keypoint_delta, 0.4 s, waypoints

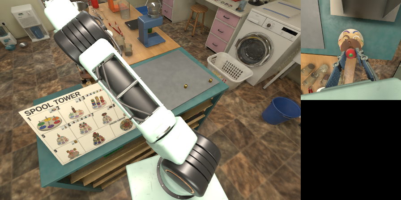R -341 469 569, 0 100 0, -64 0 -77, 37. Base. Head -18 54. Camera 696, 0 81 58, 100 0 0

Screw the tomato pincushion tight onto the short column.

R500502500500500484499500516 B500500500
